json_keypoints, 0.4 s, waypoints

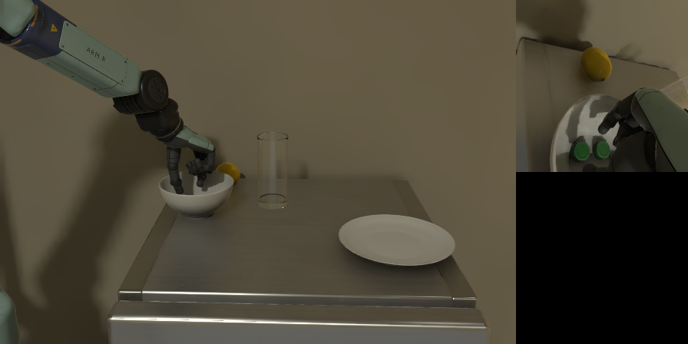R 82 469 60, 0 0 -100, -10 99 0, 24, tips 15 20 124, 15 74 125, 6 43 74, -10 40 66, -21 39 60. Camera 948 -120 449, -70 63 -33, 67 74 -1
{"arm": {"points": [81.3, 469.6, 179.8, 83.9, 447.8, 59.8, 79.4, 491.2, 59.7], "thumb": [14.7, 19.8, 124.4], "index": [15.2, 73.7, 125.4], "middle": [6.4, 43.2, 74.3], "ring": [-9.9, 39.9, 66.2], "little": [-21.4, 39.0, 59.8]}}

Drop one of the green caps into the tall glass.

{"arm": {"points": [78.3, 472.0, 143.6, 81.0, 450.2, 23.6, 76.4, 493.6, 23.6], "thumb": [14.4, 19.5, 124.7], "index": [14.8, 74.1, 125.5], "middle": [6.4, 43.2, 74.5], "ring": [-9.9, 39.9, 66.4], "little": [-20.7, 39.0, 59.8]}}
